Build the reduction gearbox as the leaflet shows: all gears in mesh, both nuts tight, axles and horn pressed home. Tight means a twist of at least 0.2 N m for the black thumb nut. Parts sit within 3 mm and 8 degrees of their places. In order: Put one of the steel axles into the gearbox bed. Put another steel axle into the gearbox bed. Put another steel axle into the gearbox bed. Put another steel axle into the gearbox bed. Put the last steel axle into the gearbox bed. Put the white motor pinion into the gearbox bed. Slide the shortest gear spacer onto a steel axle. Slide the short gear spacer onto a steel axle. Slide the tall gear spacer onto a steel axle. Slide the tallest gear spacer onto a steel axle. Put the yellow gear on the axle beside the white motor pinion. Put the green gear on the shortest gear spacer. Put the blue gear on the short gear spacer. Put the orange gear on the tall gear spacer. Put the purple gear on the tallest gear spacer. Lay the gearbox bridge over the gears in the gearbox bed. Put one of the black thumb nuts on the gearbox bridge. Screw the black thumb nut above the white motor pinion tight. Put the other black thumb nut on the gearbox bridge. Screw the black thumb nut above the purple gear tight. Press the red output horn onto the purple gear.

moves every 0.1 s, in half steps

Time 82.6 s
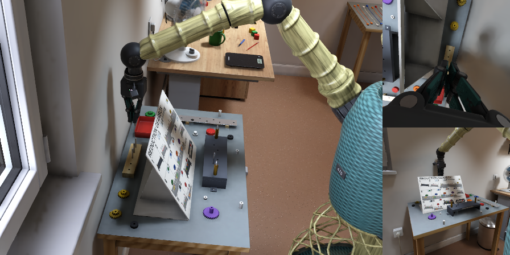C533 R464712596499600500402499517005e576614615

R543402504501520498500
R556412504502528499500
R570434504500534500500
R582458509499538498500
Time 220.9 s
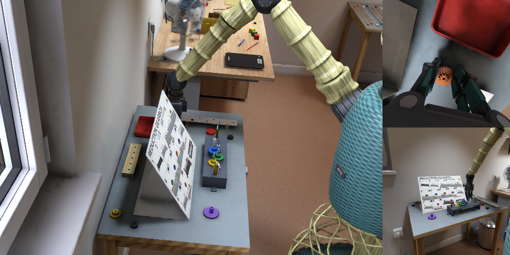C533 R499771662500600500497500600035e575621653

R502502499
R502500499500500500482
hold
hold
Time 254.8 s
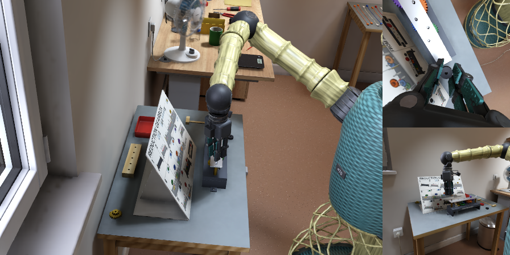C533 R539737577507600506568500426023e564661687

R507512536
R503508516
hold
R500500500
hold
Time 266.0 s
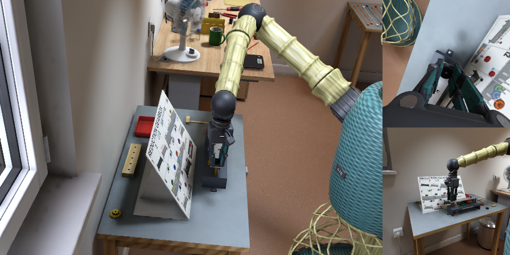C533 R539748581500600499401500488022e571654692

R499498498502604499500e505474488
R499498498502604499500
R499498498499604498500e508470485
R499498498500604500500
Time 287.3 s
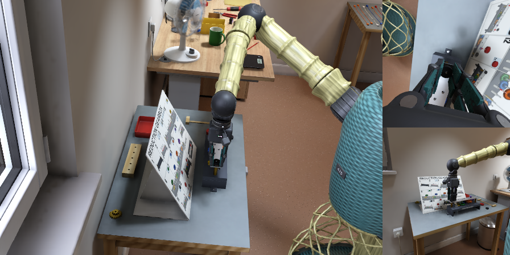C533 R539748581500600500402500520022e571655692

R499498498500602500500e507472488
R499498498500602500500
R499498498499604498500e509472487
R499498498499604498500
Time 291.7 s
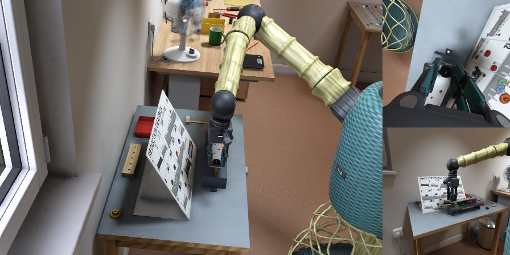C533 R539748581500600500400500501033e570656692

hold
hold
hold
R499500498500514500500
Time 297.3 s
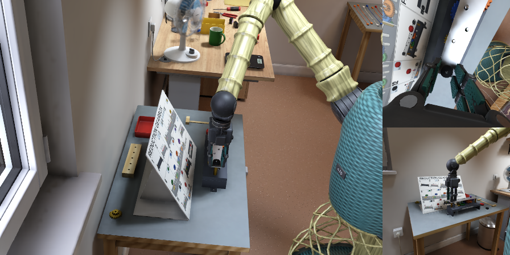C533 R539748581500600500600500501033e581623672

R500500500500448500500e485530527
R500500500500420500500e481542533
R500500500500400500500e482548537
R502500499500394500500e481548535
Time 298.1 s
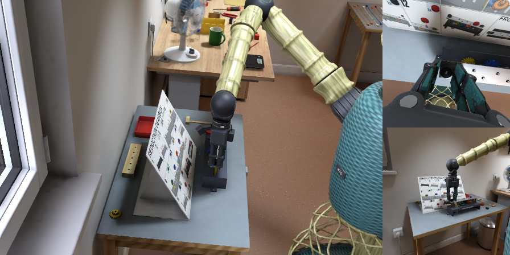C533 R539748581500600500512500599033e575640685

R500500500500396500500
R500500500498398501500e489536520
R499500498498398501500e489536520
R502500499500396500500e490532516
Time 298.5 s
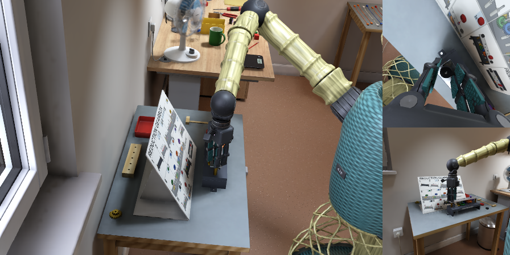C533 R539748581500600500438501578033e572649689

R500500500501396502500
R499500498501398502500e491528513
R502498499500404500500
R500500500500418500500e493524511
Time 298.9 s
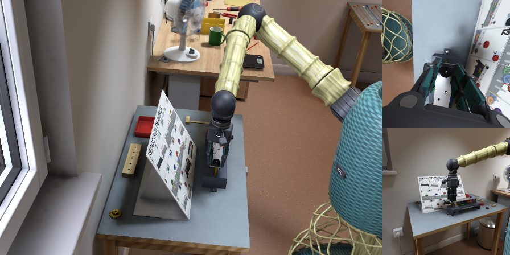C533 R539747581500600500401500515033e571654692

R499500498500452500500
hold
hold
R502500499500500500467
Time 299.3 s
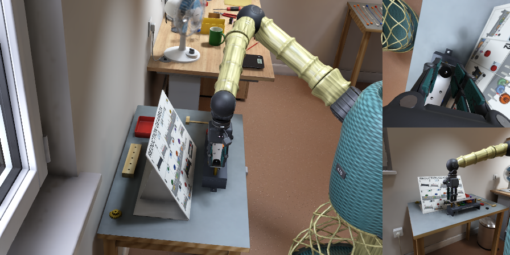C533 R539748581500600500400500501032e570656692

hold
hold
hold
R500498500500506500500
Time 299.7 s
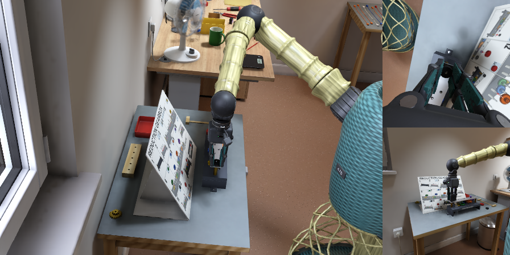C533 R539748581500600500400500501022e570656692

R500498500500530500500
R500498500500554500500
R500498500500566500500e505486494
R500498500500568500500
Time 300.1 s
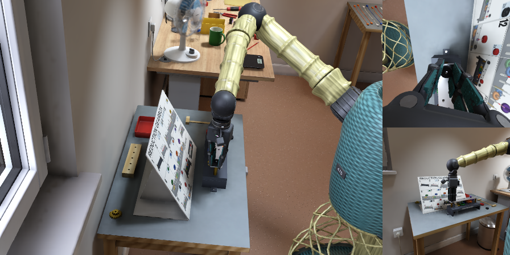C533 R539748581500600500409500541022e571654691

R500498500500568500500e506482492
R500498500500564500500
R500498500500540500500
hold
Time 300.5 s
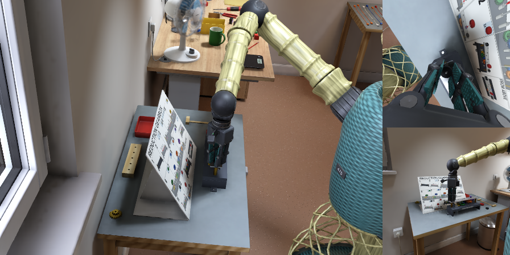C533 R539748581500600500430500571022e572650690

hold
R500498500500530500500e501496496
R500498500502554499500
R500498500502538499500
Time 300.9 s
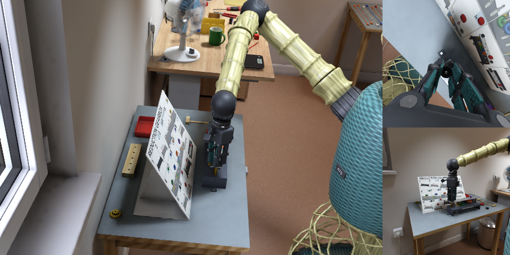C533 R539748581500600500449500586022e572648689

R500498500500514500500
hold
hold
R499498498500530500500e501496498
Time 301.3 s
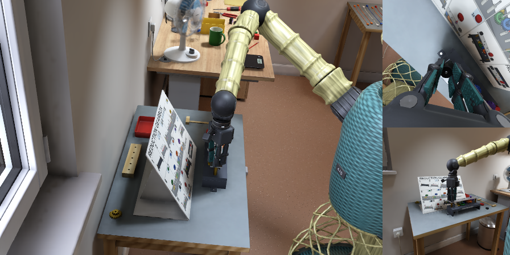C533 R539748581500600500454500589022e573648689

R499498498500554500500
R499498498500540500500
hold
hold
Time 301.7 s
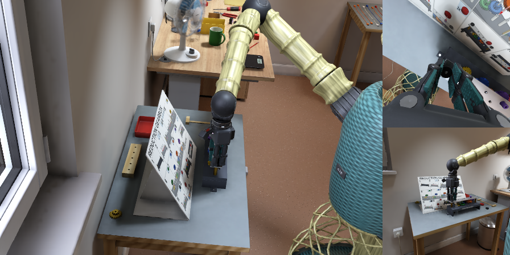C533 R539748581500600500475500597022e573645688

R500500500500502500511
hold
hold
hold
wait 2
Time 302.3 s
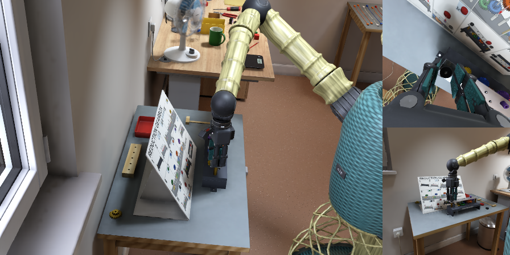C533 R539748581500600500476500597033e573645687

R499498498500500500467
hold
hold
hold
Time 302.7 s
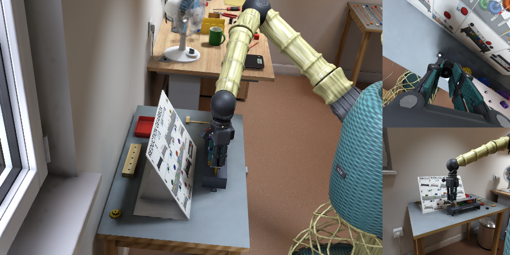C533 R539748581500600500476500597023e573645687

R502500499500516500500
R502500499500546500500e505488494
R500500500500566500500
R499500498500574500500e506478486
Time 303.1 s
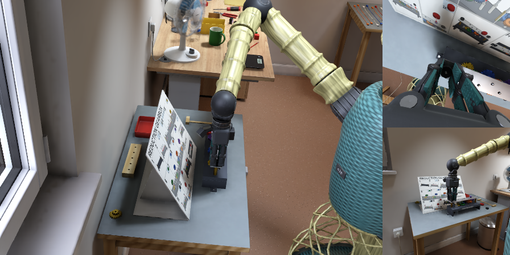C533 R539748581500600500497500600023e574643686

R499500498502576499500
R499500498500576500500e509472483
R499500498500560500500
R500500500500530500500
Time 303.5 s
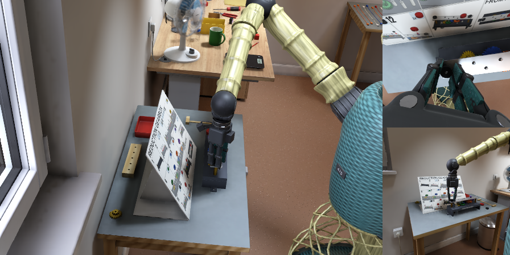C533 R539748581500600500552500585024e576637683

hold
hold
R499500498500516500500
R499500498500528500500e503490495
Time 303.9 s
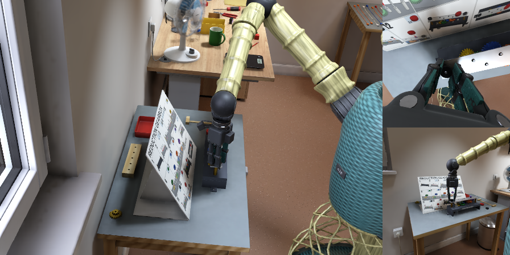C533 R539748581500600500559500580023e576636682

R499500498500520500500
hold
hold
R499500498500516500500
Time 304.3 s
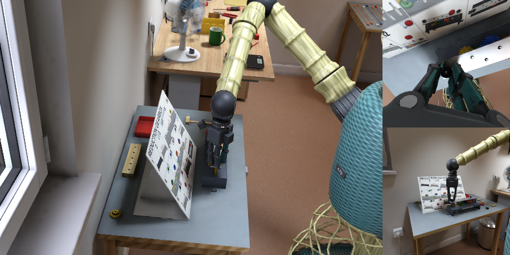C533 R539748581500600500566500575022e576635681

R499500498500530500500
R499500498501522502500
hold
hold
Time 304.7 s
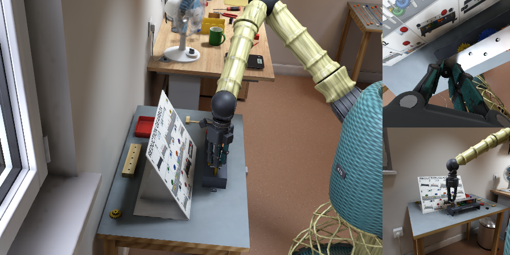C533 R539748581500600501576500565022e577633680

R499500498500516500500e501502502
R499500498500528500500
R499500498498522501500
hold
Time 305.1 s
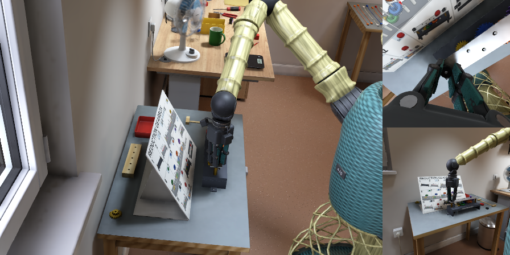C533 R539748581500600500584500554022e578632679

hold
R499500498500502500511
hold
hold
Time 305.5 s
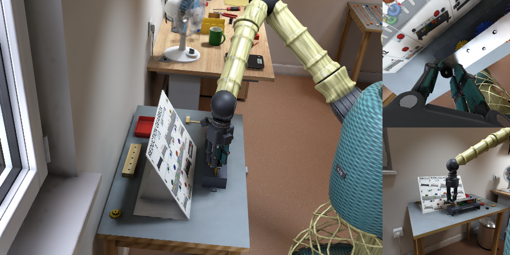C533 R539748581500600500585500553033e578632679

hold
hold
hold
R500484500
R500472500
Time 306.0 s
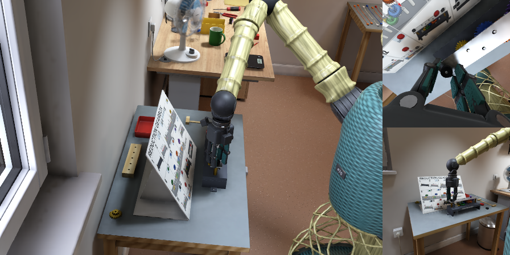C533 R539746581500600500585500553033e578632679

R502480499
hold
R500500500
hold
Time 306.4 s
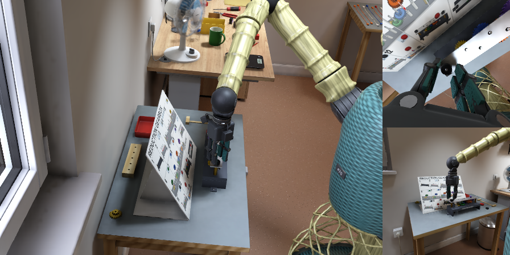C533 R539744581500600500585500553033e580631680

hold
hold
Re503488491
Re515460468
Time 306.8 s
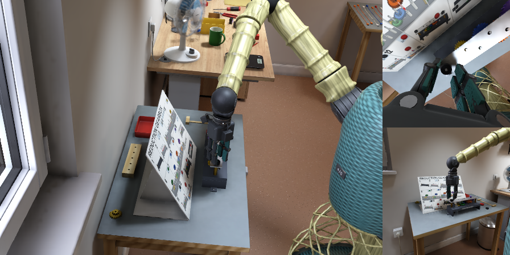C533 R539744581500600500585500553033e580630679

Re525442451
Re531438443
Re532440438
R500500500e529444437
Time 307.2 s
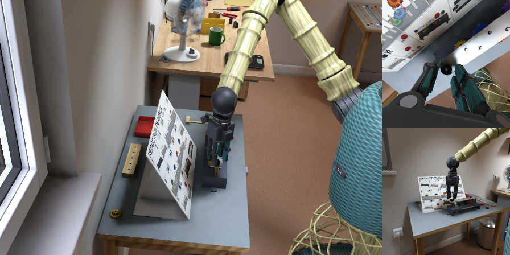C533 R539744581500600500585500553033e586617667

Re529448437
Re530452434
Re530456433
Re528460433
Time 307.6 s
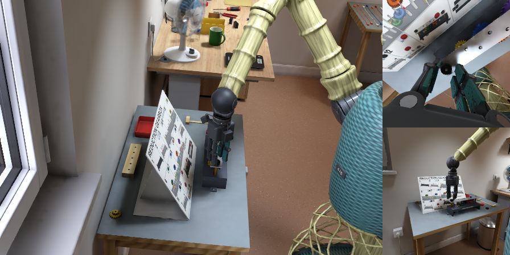C533 R539744581500600500585500553033e592606653

Re528464433
Re528468433
Re527474436
R500500500e525476436
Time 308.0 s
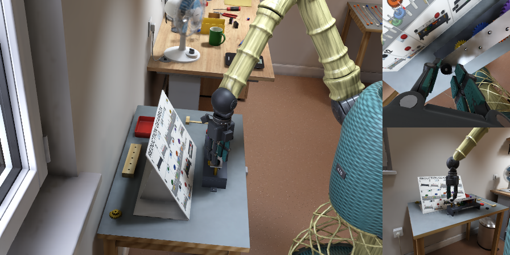C533 R539744581500600500585500553033e598599639

Re523478437
Re523482437
Re522486441
hold
